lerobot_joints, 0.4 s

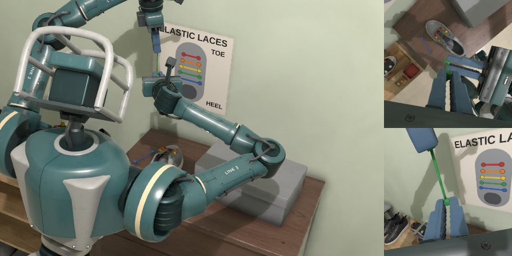R joints 92 29 -71 124 -148 63 67, 473 53 396, 77 62 -16, 63 -78 0, 8. L joints 138 10 -104 52 -48 107 -5, 478 63 484, 9 -11 -99, -77 -64 0, 8. Torso joints 403. Base. Camera -724 -662 1113, 75 37 -54, 48 -88 7
{"right_j1.pos": 91.9, "right_j2.pos": 29.3, "right_j3.pos": -70.9, "right_j4.pos": 124.3, "right_j5.pos": -147.9, "right_j6.pos": 62.5, "right_j7.pos": 67.0, "right_grip.pos": 7, "left_j1.pos": 137.8, "left_j2.pos": 10.1, "left_j3.pos": -104.3, "left_j4.pos": 52.2, "left_j5.pos": -48.0, "left_j6.pos": 106.5, "left_j7.pos": -4.6, "left_grip.pos": 7, "t1.pos": 402.7, "forward.pos": 0.0, "left.pos": 0.0, "turn_left.pos": 0.0}

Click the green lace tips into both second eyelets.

{"right_j1.pos": 91.8, "right_j2.pos": 29.5, "right_j3.pos": -70.8, "right_j4.pos": 124.3, "right_j5.pos": -147.9, "right_j6.pos": 62.4, "right_j7.pos": 67.0, "right_grip.pos": 5, "left_j1.pos": 137.7, "left_j2.pos": 9.8, "left_j3.pos": -104.3, "left_j4.pos": 51.9, "left_j5.pos": -48.1, "left_j6.pos": 106.7, "left_j7.pos": -4.7, "left_grip.pos": 5, "t1.pos": 402.7, "forward.pos": 0.4, "left.pos": 0.0, "turn_left.pos": 3.9}
